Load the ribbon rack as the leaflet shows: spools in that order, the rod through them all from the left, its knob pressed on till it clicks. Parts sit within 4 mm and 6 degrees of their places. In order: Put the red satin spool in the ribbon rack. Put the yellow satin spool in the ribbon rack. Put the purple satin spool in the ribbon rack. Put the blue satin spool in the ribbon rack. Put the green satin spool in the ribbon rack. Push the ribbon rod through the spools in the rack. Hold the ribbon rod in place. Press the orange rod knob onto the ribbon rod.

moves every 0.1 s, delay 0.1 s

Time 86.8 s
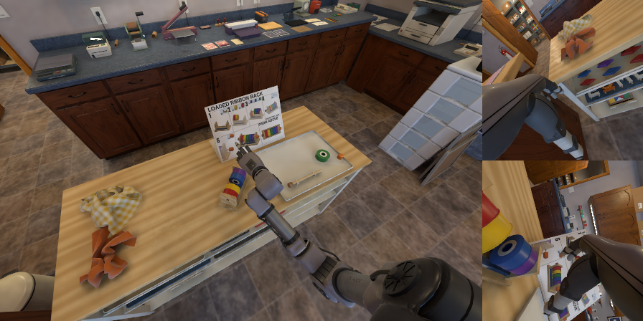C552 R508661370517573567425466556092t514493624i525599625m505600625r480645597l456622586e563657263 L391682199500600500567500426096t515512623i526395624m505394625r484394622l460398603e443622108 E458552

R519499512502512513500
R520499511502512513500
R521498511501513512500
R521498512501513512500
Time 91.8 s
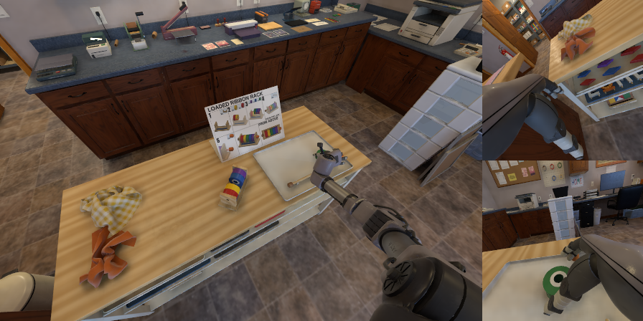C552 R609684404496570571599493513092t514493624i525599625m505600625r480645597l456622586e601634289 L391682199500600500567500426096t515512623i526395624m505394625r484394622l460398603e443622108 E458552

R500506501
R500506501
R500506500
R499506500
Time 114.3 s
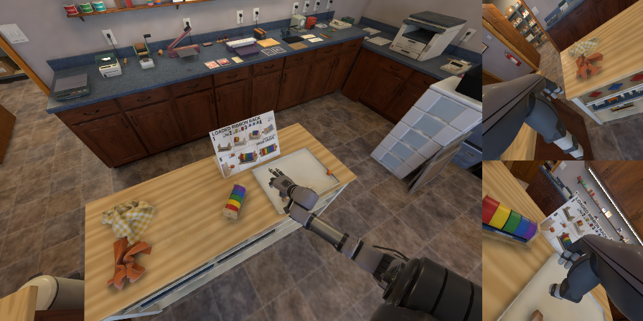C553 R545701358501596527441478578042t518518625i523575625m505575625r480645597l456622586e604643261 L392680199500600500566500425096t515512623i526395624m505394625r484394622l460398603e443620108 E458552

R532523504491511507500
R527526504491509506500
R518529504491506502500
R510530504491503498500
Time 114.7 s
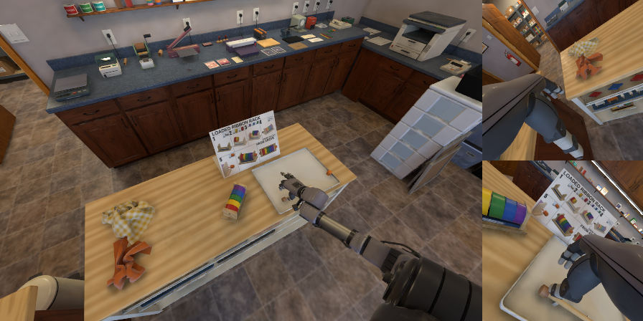C553 R558712359494599514455485588042t518518625i523575625m505575625r480645597l456622586e608639264 L392680199500600500566500425096t515512623i526395624m505394625r484394622l460398603e443620108 E458552

R503523503493501497500
R501515501496500497500
R500507500498500498500
hold
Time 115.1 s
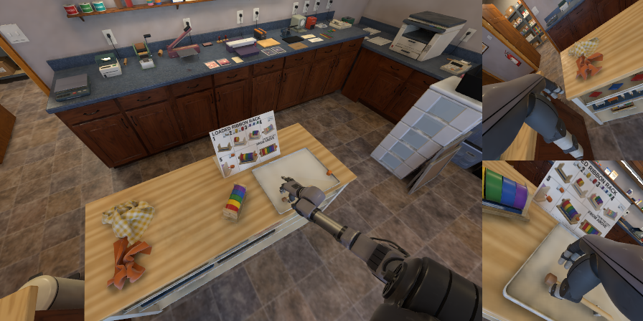C552 R560721360497600506456494589042t518518625i523575625m505575625r480645597l456622586e602642267 L392680199500600500566500425096t515512623i526395624m505394625r484394622l460398603e443620108 E458552

hold
hold
hold
R500502500
R500505500
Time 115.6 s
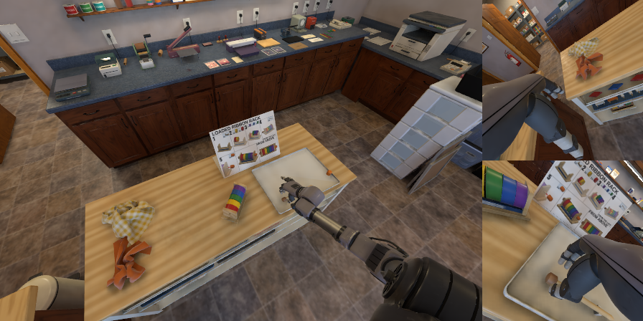C553 R559721360498600505456495590042t518518625i523575625m505575625r480645597l456622586e601643267 L392680199500600500566500425096t515512623i526395624m505394625r484394622l460398603e443620108 E458552

R499506500
R499506500
R500505501
R500505501
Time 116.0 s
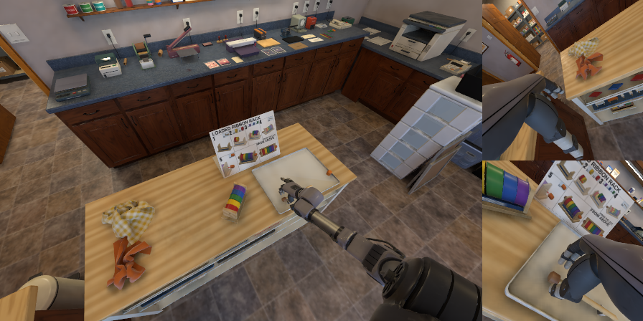C553 R559724360498600505456495590042t518518625i523575625m505575625r480645597l456622586e600644267 L392680199500600500566500425096t515512623i526395624m505394625r484394622l460398603e443620108 E458552

R500505500
R500506499
R500506500
R500506500
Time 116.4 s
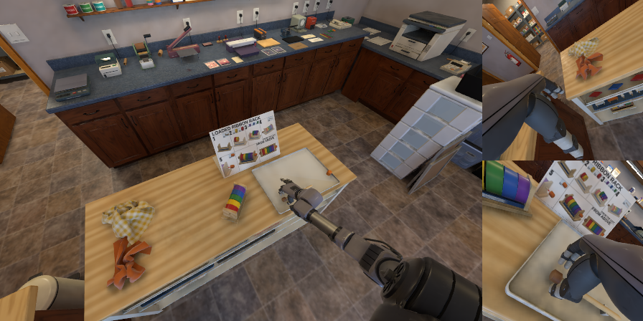C553 R559726360498600505456495590042t518518625i523575625m505575625r480645597l456622586e598645268 L392680199500600500566500425096t515512623i526395624m505394625r484394622l460398603e443620108 E458552

R500506500
R501506500
R501505500
R501505500
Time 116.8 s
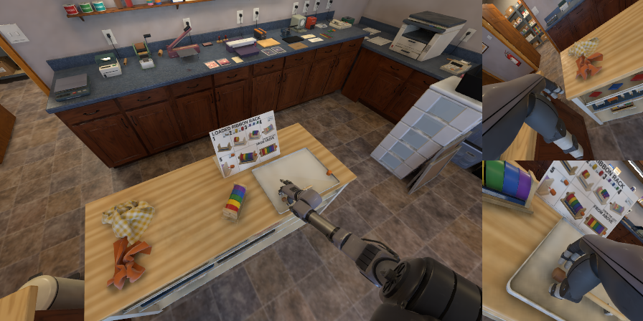C553 R559729360498600505456494590042t518518625i523575625m505575625r480645597l456622586e596645268 L392680199500600500566500425096t515512623i526395624m505394625r484394622l460398603e443620108 E458552

hold
R500501500
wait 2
R498500501
R496501501
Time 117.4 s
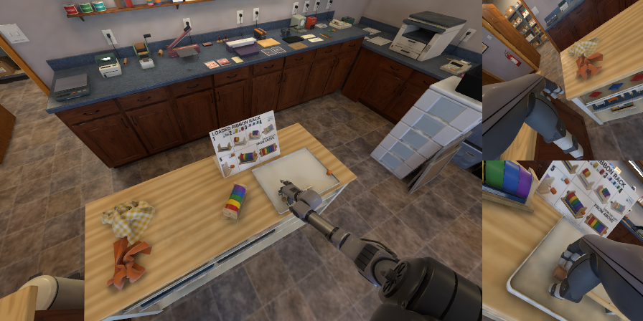C553 R560730360498600505456494590042t518518625i523575625m505575625r480645597l456622586e595646268 L392680199500600500566500425096t515512623i526395624m505394625r484394622l460398603e443620108 E458552

R497501501
hold
hold
Rt497510500i499494500m500493500
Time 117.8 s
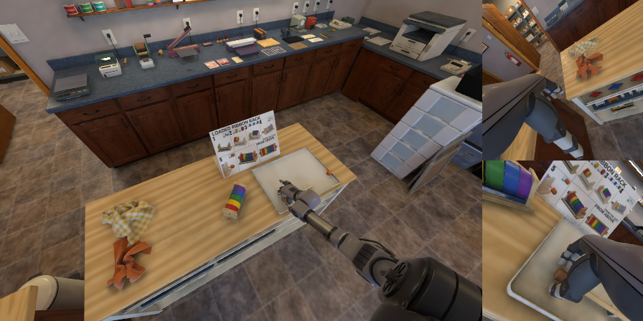C553 R559730360498600505456494590042t518518625i523575625m505575625r480645597l456622586e594646268 L392680199500600500566500425096t515512623i526395624m505394625r484394622l460398603e443620108 E458552

Ri499494501m500494502
Ri499494501m500494501
Ri499494501m500493500
Rt500503500i499493500m500491499
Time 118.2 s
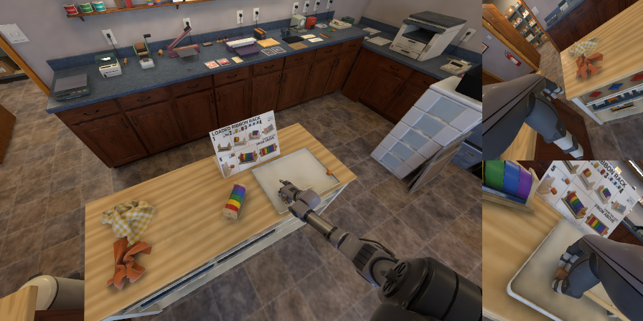C553 R559730360498600505456494590026t515527625i522569626m505569627r480645597l456622586e594646268 L392680199500600500566500425096t515512623i526395624m505394625r484394622l460398603e443620108 E458552

Rt500504499i499492499m500492499
Rt499505499i499493499m500495499
Rt499503499i499493499m500494498
Ri499491498
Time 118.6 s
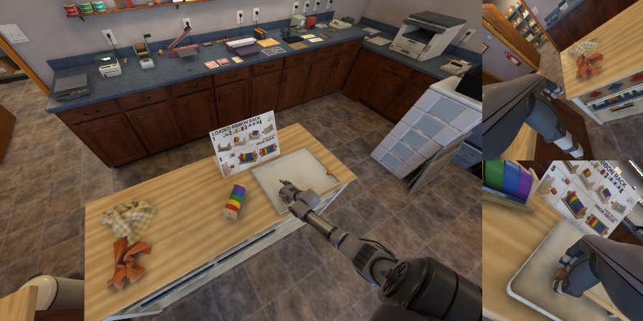C553 R559730360498600505456494590019t515528625i522562626m505562626r480645597l456622586e594646268 L392680199500600500566500425096t515512623i526395624m505394625r484394622l460398603e443620108 E458552

Ri499491497
Rt501505498
Ri500494498m500498499
Rt502507498
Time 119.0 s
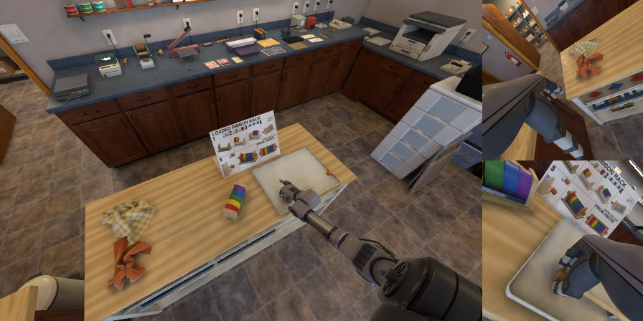C552 R559730361498600505456494590019t514525625i521558626m505559626r480645597l456622586e594646268 L392680199500600500566500425096t515512623i526395624m505394625r484394622l460398603e443620108 E458552

hold
hold
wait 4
Rt501502500i500498499m500495499
Rt500506500i500497499m500493499
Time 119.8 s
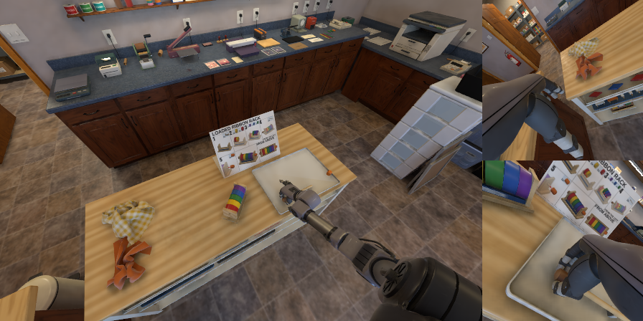C552 R559730361498600505456494590018t515526624i521558626m505560626r480645597l456622586e594646268 L392680199500600500566500425096t515512623i526395624m505394625r484394622l460398603e443620108 E458552

Rt498506500i500495499
Rt497507500i499494499m500492499
Rt497506499i499493498m500492497
Ri499493498m500492496
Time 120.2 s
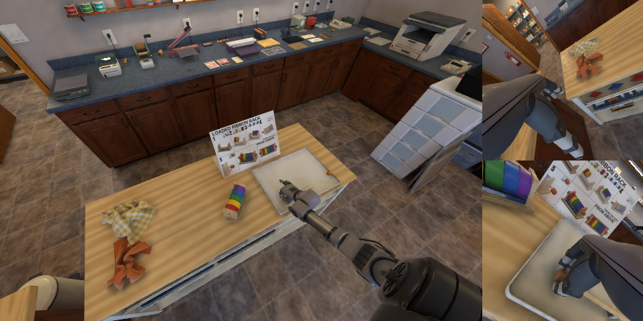C552 R559730361498600505456494590018t513525625i521558626m505557627r480645597l456622586e594646268 L392680199500600500566500425096t515512623i526395624m505394625r484394622l460398603e443620108 E458552

Rm500496497
hold
Rt503503500i500505501m500505501
Rt505501500i501507501
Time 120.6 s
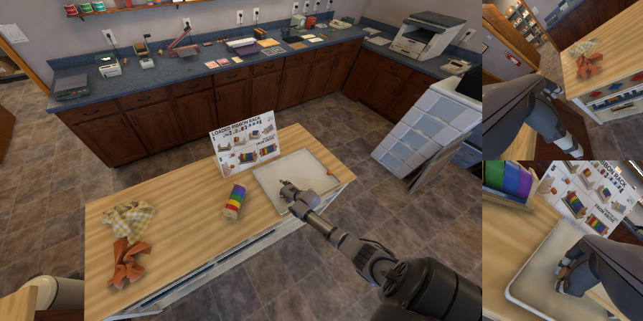C553 R559730360498600505456495590007t511530624i521551624m505552624r480645597l456622586e594646268 L392680199500600500566500425096t515512623i526395624m505394625r484394622l460398603e443620108 E458552

Ri501507501
Rt501501500i500502500
hold
Ri500499500
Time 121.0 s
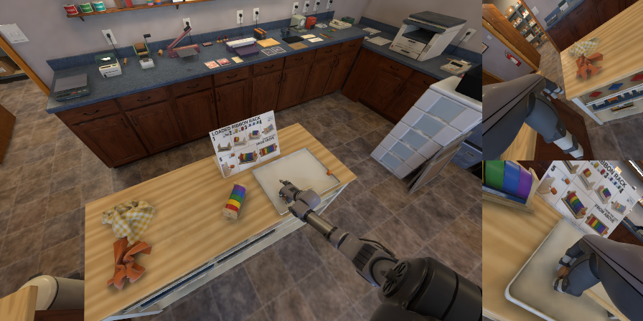C553 R559730360498600505456494590012t515531624i521559625m505557625r480645597l456622586e594646268 L392680199500600500566500425096t515512623i526395624m505394625r484394622l460398603e443620108 E458552

Rt500490500i501506500m500506500
Rt500494500i501506500
Ri501506500m500507500
Ri500504500
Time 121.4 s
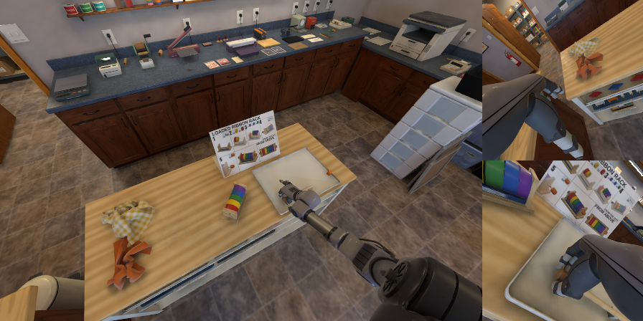C553 R559730360498600505456494590024t515524624i522563625m505563625r480645597l456622586e594646268 L392680199500600500566500425096t515512623i526395624m505394625r484394622l460398603e443620108 E458552

hold
Rm500501500
hold
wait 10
R501499499
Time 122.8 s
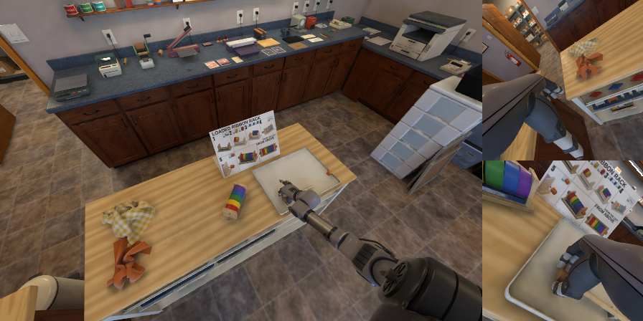C553 R559730360498600505456494590027t515525624i522566625m505566625r480645597l456622586e594646268 L392680199500600500566500425096t515512623i526395624m505394625r484394622l460398603e443620108 E458552

R501498499
R501498500
hold
hold
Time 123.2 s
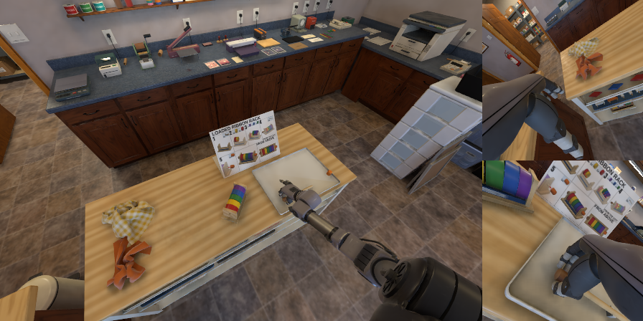C553 R559730360498600505456494590027t515525624i522566625m505566625r480645597l456622586e595646268 L392680199500600500566500425096t515512623i526395624m505394625r484394622l460398603e443620108 E458552

hold
R500499498
R500499497
R501500498
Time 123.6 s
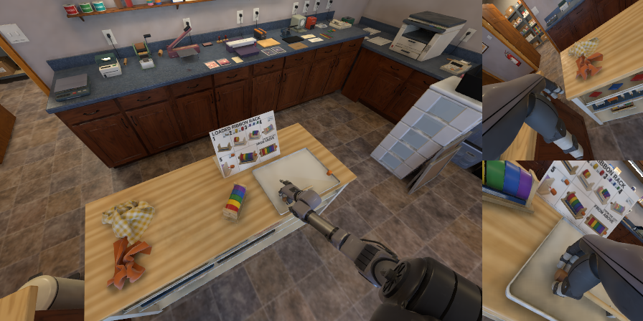C552 R559729360498600505456494590027t515525624i522566625m505566625r480645597l456622586e595646268 L392680199500600500566500425096t515512623i526395624m505394625r484394622l460398603e443620108 E458552

hold
R501500500
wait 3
Rt500502500i499494500m500494500
Rt500508500
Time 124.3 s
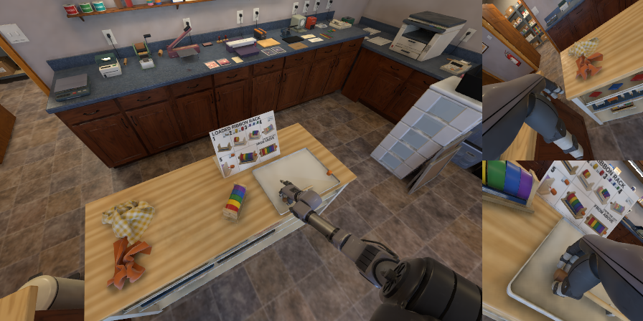C553 R559729359498600505456494590027t515525624i522566625m505566625r480645597l456622586e596646267 L392680199500600500566500425096t515512623i526395624m505394625r484394622l460398603e443620108 E458552

Ri499494500m500495500
Rt501512498i500496500m500495499
Rt501516496i499494499m500492498
Ri499492498m500491497
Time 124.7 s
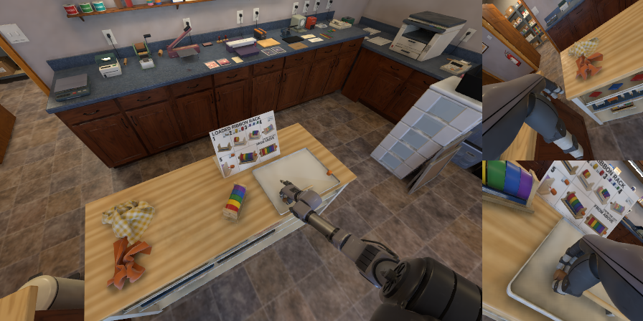C553 R559729359498600505456494590020t515527625i522562626m505562626r480645597l456622586e596646267 L392680199500600500566500425096t515512623i526395624m505394625r484394622l460398603e443620108 E458552

Rt500516497i499490498m500490497
Ri499489497m500489495
Ri499489496m500488494
hold
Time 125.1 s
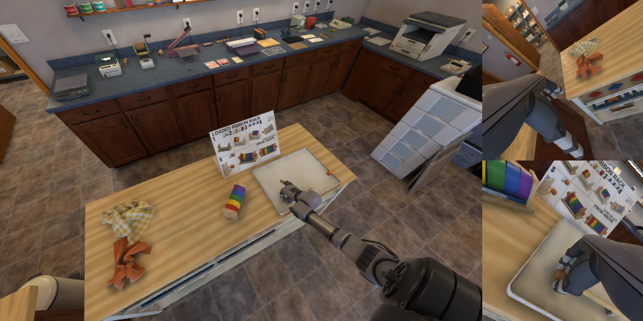C553 R559729359498600505456494590019t514527626i522561626m505561626r480645597l456622586e596646267 L392680199500600500566500425096t515512623i526395624m505394625r484394622l460398603e443620108 E458552

hold
hold
R500499500
R500497500501500501500
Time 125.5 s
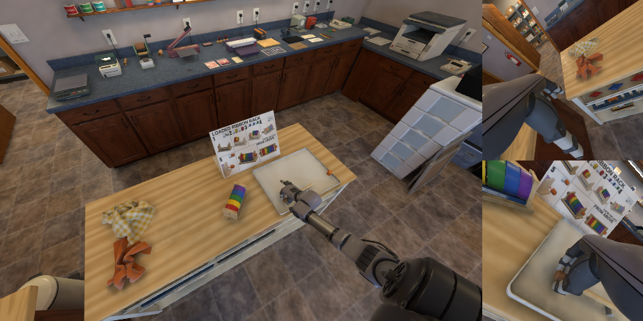C553 R559729360498600505456494590019t513526626i521559625m505560625r480645597l456622586e595646267 L392680199500600500566500425096t515512623i526395624m505394625r484394622l460398603e443620108 E458552

R500494500502500501500
R500491499502500501500
R500489500503500501500
R501489501503500502500
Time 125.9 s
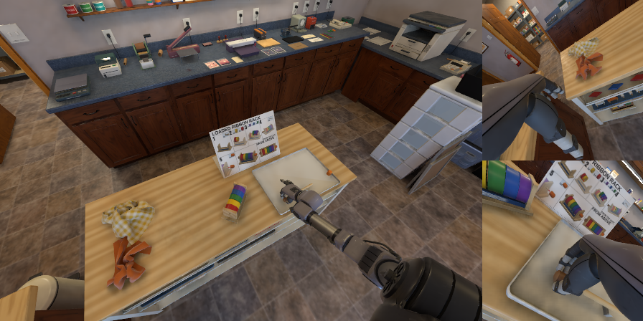C553 R559727359497600507456492589019t513526626i521559625m505560625r480645597l456622586e598645266 L392680199500600500566500425096t515512623i526395624m505394625r484394622l460398603e443620108 E458552

R500489501503500502500
R500490500502500501500
R499492500502500501500
R499495500
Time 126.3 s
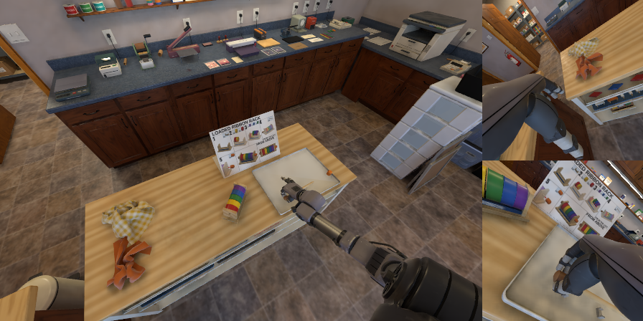C552 R559723360495599511456488589019t513526626i521559625m505560625r480645597l456622586e601643265 L392680199500600500566500425096t515512623i526395624m505394625r484394622l460398603e443620108 E458552

R500497500
hold
hold
hold
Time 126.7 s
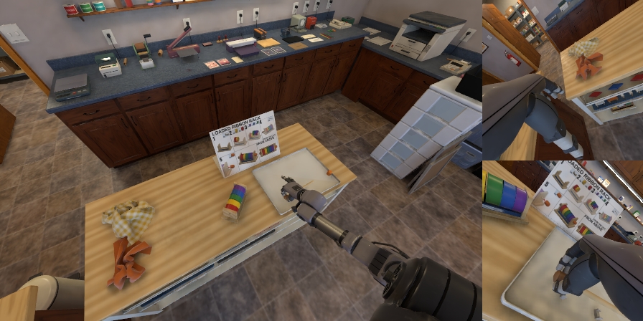C553 R559721360494599512456486589019t513526626i521559625m505560625r480645597l456622586e602643265 L392680199500600500566500425096t515512623i526395624m505394625r484394622l460398603e443620108 E458552

R498500498501499500500
R495500496501498501500
R490500493501496501500
R485500491502494501500
R481500488503493502500
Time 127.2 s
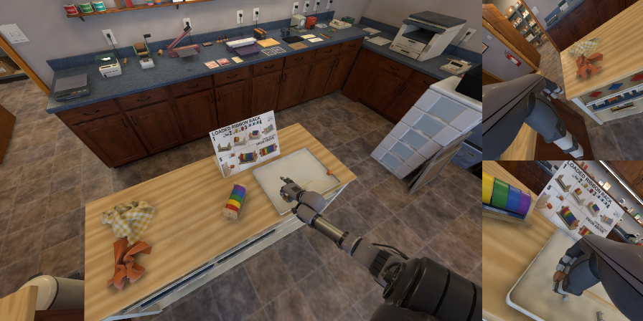C553 R557721359493599513454485588019t513526626i521559625m505560625r480645597l456622586e602643263 L392680199500600500566500425096t515512623i526395624m505394625r484394622l460398603e443620108 E458552

R479501484503492503500
R478501482503491503500
R477500480502491502500
R478499480502492502500
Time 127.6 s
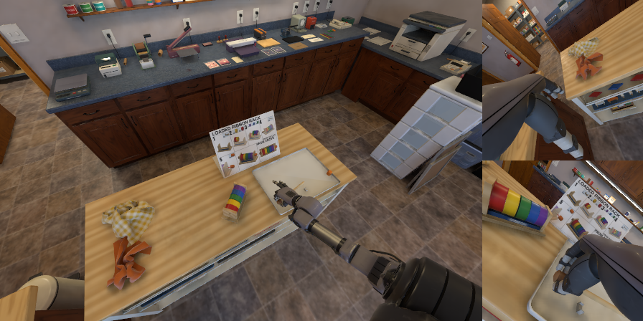C553 R547721352487598517444479580019t513526626i521559625m505560625r480645597l456622586e600645259 L392680199500600500566500425096t515512623i526395624m505394625r484394622l460398603e443620108 E458552

R479500479502492503500
R479500478502493503500
R479500477502493503500
R481500477502494503500
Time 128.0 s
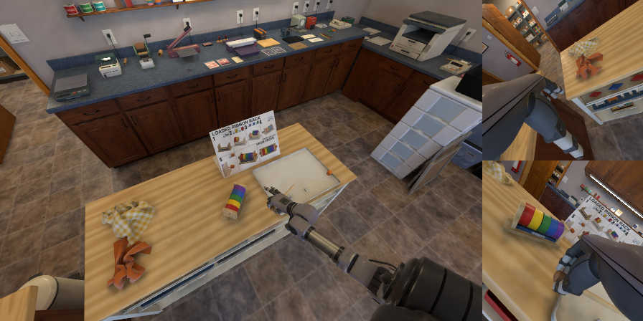C553 R537721343482597519436474572019t513526626i521559625m505560625r480645597l456622586e598647252 L392680199500600500566500425096t515512623i526395624m505394625r484394622l460398603e443620108 E458552

R482499477502494503500
R483500477502494503500
R483500478501494503500
R483500477501495503500
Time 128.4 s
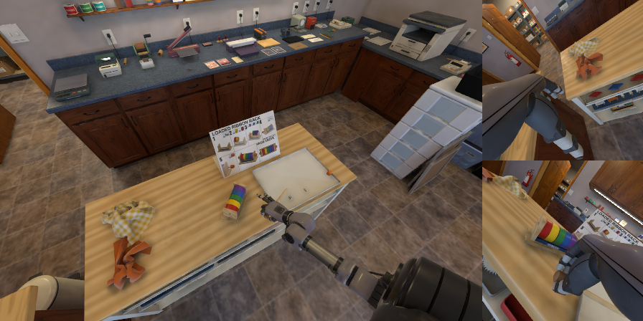C553 R529721332476595520430469565019t513526626i521559625m505560625r480645597l456622586e596649245 L392680199500600500566500425096t515512623i526395624m505394625r484394622l460398603e443620108 E458552

R484500475501495503500
R484500474501495503500
R483499475502495503500
R482500475502495503500
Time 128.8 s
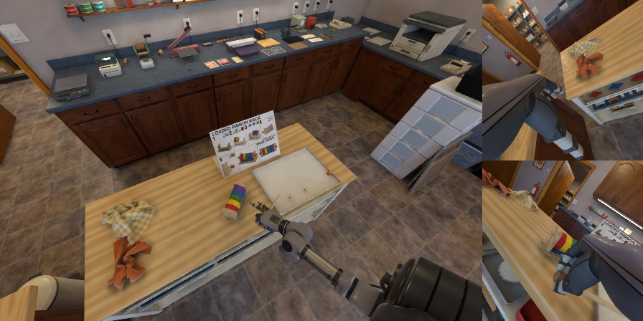C553 R522721323471594520427465559019t513526626i521559625m505560625r480645597l456622586e594649238 L392680199500600500566500425096t515512623i526395624m505394625r484394622l460398603e443620108 E458552

R482501475501496503500
R484501476501496504500
R485500476501496504500
R485499476501496503500
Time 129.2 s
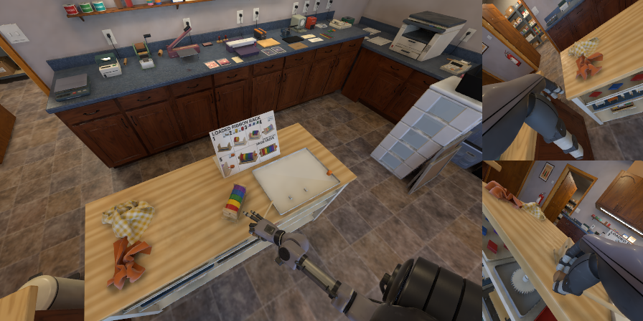C553 R513721311465591521425459552019t513526626i521559625m505560625r480645597l456622586e590650230 L392680199500600500566500425096t515512623i526395624m505394625r484394622l460398603e443620108 E458552

R484499474501496503500
R482499474501496503500
R482500474501496503500
R482500475501496504500
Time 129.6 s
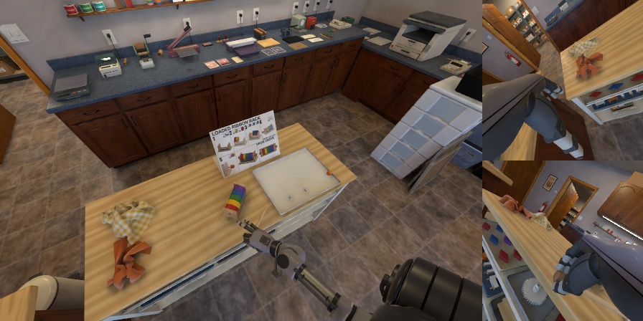C553 R507720301461590521424455548019t513526626i521559625m505560625r480645597l456622586e587650222 L392680199500600500566500425096t515512623i526395624m505394625r484394622l460398603e443620108 E458552

R482499476501496504500
R481498478501496504500
R479498479501496504500
R479499480501496504500
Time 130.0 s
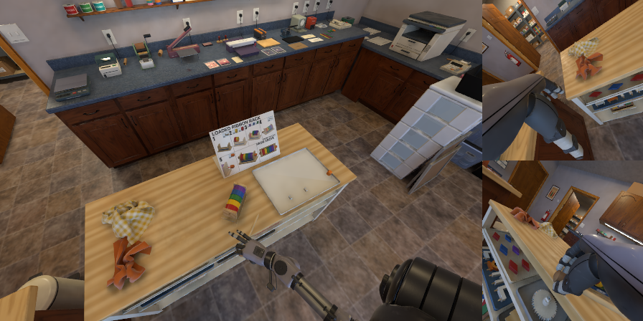C553 R497720289454586520424450542019t513526626i521559625m505560625r480645597l456622586e582649216 L392680199500600500566500425096t515512623i526395624m505394625r484394622l460398603e443620108 E458552

R479499482501497504500
R477499484501497505500
R474498486501497505500
R472498491501497505500
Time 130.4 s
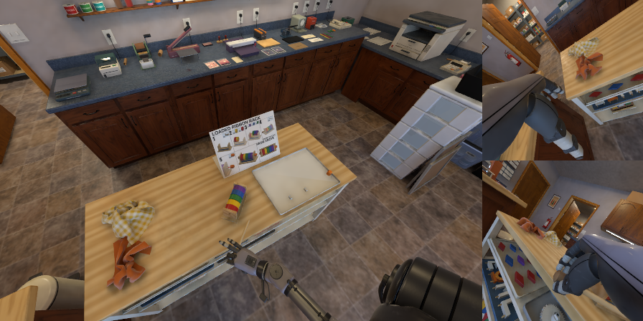C553 R487719281448583520426444537019t513526626i521559625m505560625r480645597l456622586e576649212 L392680199500600500566500425096t515512623i526395624m505394625r484394622l460398603e443620108 E458552

R471498496501497505500
R473498503501497504500
R476497508501498503500
R480497509501499503500
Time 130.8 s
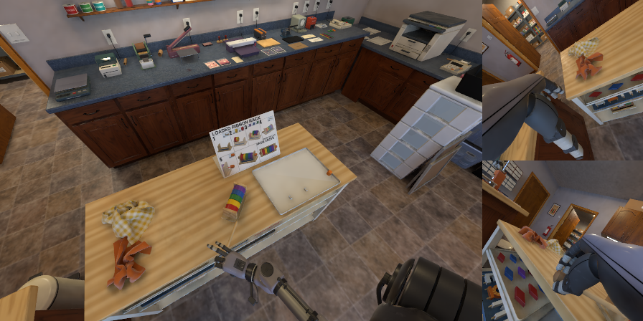C553 R476718278442579519428439533019t513526626i521559625m505560625r480645597l456622586e568651214 L392680199500600500566500425096t515512623i526395624m505394625r484394622l460398603e443620108 E458552

R484498508
R489499507500500501500
R494499504500500501500
R498500501
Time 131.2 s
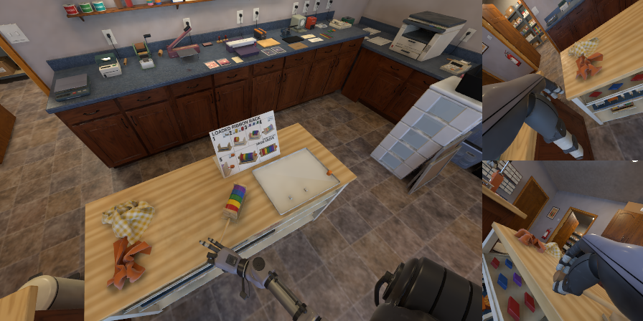C553 R467717283439577519430436532019t513526626i521559625m505560625r480645597l456622586e563653219 L392680199500600500566500425096t515512623i526395624m505394625r484394622l460398603e443620108 E458552

R500500500
hold
hold
R501500502
R502501504
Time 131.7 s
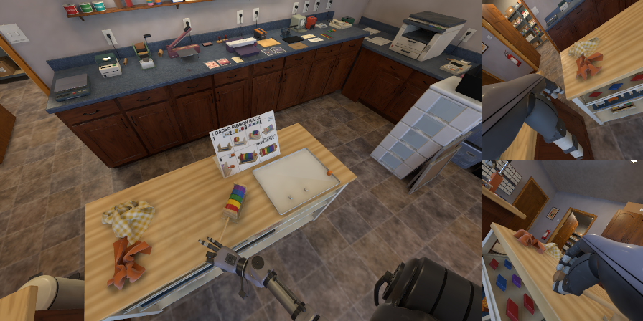C553 R467717283439577519430436532019t513526626i521559625m505560625r480645597l456622586e562653219 L392680199500600500566500425096t515512623i526395624m505394625r484394622l460398603e443620108 E458552

R502501506500499500500
R502501507
R502500507
R502500505
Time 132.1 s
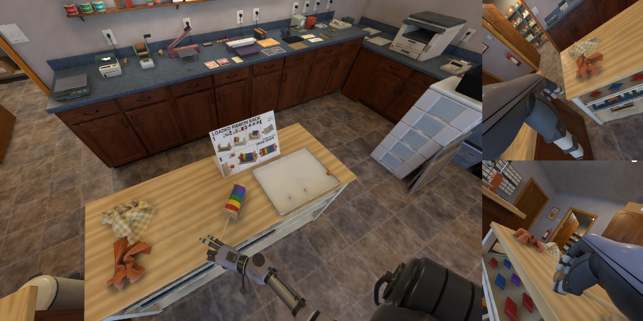C553 R468718285438577519430436531019t513526626i521559625m505560625r480645597l456622586e563654222 L392680199500600500566500425096t515512623i526395624m505394625r484394622l460398603e443620108 E458552

hold
hold
hold
R499500501
R499500502499499501500
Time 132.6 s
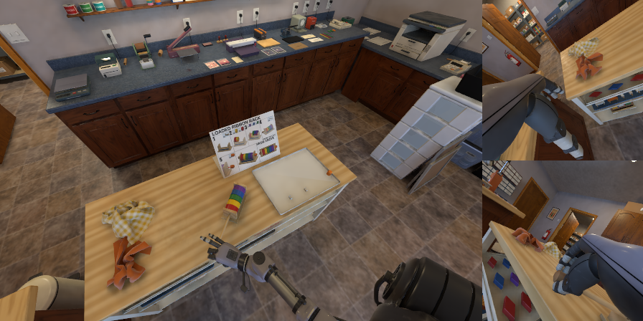C553 R468718287438577519430436531019t513526626i521559625m505560625r480645597l456622586e564654223 L392680199500600500566500425096t515512623i526395624m505394625r484394622l460398603e443620108 E458552

R500500503
R501500504
R501500504
R501499505
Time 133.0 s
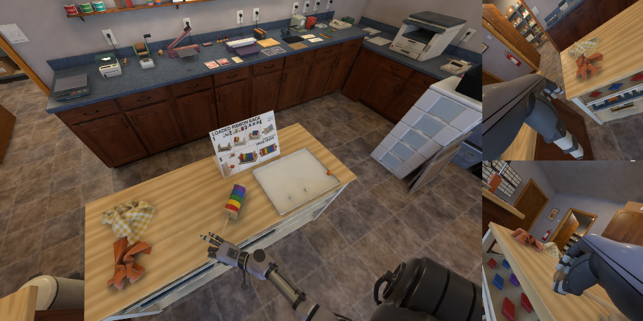C553 R468718288438576517430436531019t513526626i521559625m505560625r480645597l456622586e564654225 L392680199500600500566500425096t515512623i526395624m505394625r484394622l460398603e443620108 E458552

R501499505
R502499505
R503500505
R503500505
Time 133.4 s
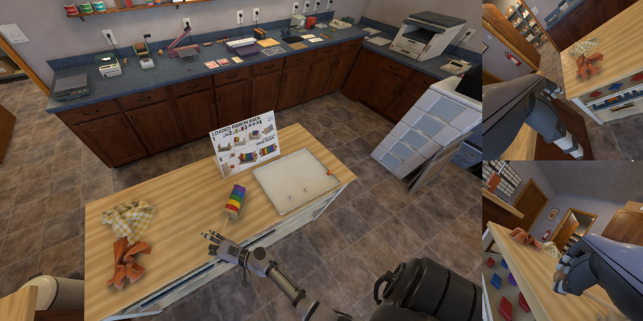C553 R469717290438576517430436531019t513526626i521559625m505560625r480645597l456622586e565655226 L392680199500600500566500425096t515512623i526395624m505394625r484394622l460398603e443620108 E458552

R502500505
R502500505
R502500506
R502500506
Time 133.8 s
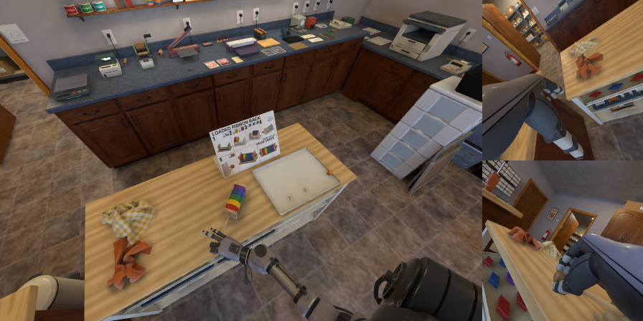C553 R470717292438576517430436531019t513526626i521559625m505560625r480645597l456622586e566655228 L392680199500600500566500425096t515512623i526395624m505394625r484394622l460398603e443620108 E458552

R502500505
R502500504
R501500503
hold
